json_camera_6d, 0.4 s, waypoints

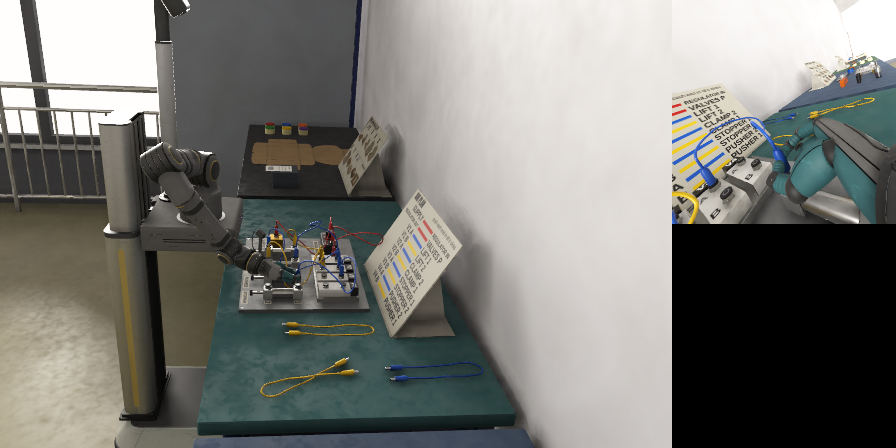R -100 148 1582, 89 27 37, 29 31 -91, 1, tips 16 28 90, 16 47 91, 6 38 52. Base. Camera 832, 6 -92 -39
{"arm": {"position": [-0.100, 0.148, 1.582], "rotation": [0.359, -0.913, -0.195, 0.287, 0.306, -0.908], "gripper": 0.001, "thumb": [0.016, 0.028, 0.090], "index": [0.016, 0.047, 0.091], "middle": [0.006, 0.038, 0.052]}, "base": [0.000, 0.000, 0.000]}

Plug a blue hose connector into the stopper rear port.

{"arm": {"position": [-0.099, 0.150, 1.585], "rotation": [0.358, -0.913, -0.195, 0.287, 0.306, -0.908], "gripper": 0.000, "thumb": [0.017, 0.036, 0.086], "index": [0.017, 0.040, 0.087], "middle": [0.006, 0.037, 0.053]}, "base": [0.000, 0.000, 0.000]}
